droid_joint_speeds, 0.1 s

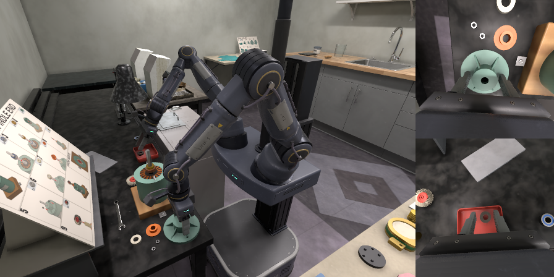R joints 68 36 57 121 -102 30 58, 475 -336 813, 54 0 -84, 0 -100 0, 40. L joints -14 40 -11 104 -20 40 21, 462 167 790, 0 0 -100, -1 -100 0, 66. Torso joints 440. Base. Camera 609 622 1366, -41 -77 -49, -88 48 0

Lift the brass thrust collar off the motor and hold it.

[0.00, 0.00, 0.00, 0.00, 0.00, 0.00, 0.00, 0.64, -0.10, -0.26, 0.03, -0.05, 0.04, 0.34, -0.01, 0.40, -0.001, 0.000, 0.000, 0.00]
